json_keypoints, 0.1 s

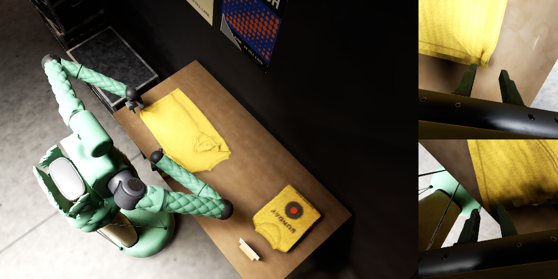R 322 -37 60, 0 0 -100, 89 -45 0, 31. L 448 455 62, 0 0 -100, -100 5 0, 40. Base. Camera 95 -910 2184, 26 36 -90, 78 -62 -3
{"right": {"points": [322.0, -37.0, 180.2, 299.1, -25.6, 60.3, 344.4, -48.3, 60.2]}, "left": {"points": [448.6, 455.0, 181.9, 418.3, 456.7, 61.9, 478.6, 453.9, 61.8]}, "base": [0.0, 0.0, 0.000]}

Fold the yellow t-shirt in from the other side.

{"right": {"points": [322.1, -34.1, 165.3, 299.2, -22.7, 45.3, 344.2, -45.8, 45.2]}, "left": {"points": [445.6, 453.9, 166.3, 415.4, 455.6, 46.4, 475.7, 452.7, 46.3]}}
